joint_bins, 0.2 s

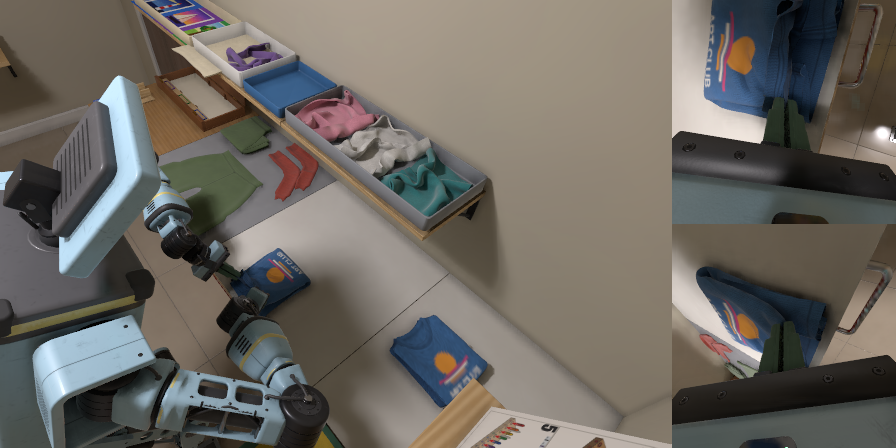R joints 92 48 -102 132 23 -59 -6, 413 -101 810, 49 38 -79, -79 -19 -58, 4. L joints 96 34 -107 130 22 -66 16, 404 36 811, 49 -38 -78, -85 0 -53, 3. Torso joints 416. Base. Camera 189 -659 1831, 44 49 -75, 77 -64 3

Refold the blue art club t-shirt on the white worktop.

127 128 128 128 127 128 128 40 127 128 128 128 127 127 128 42 128 128 128 128
